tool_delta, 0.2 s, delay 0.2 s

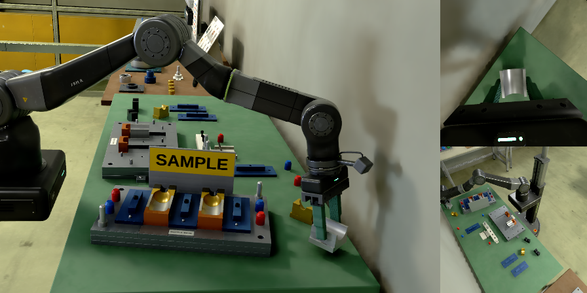R 253 499 834, 18 97 -15, -65 0 -76, 50. Base. Camera 1412, 2 37 93, 100 -6 0

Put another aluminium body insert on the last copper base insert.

R488500435501500496490 B500500500
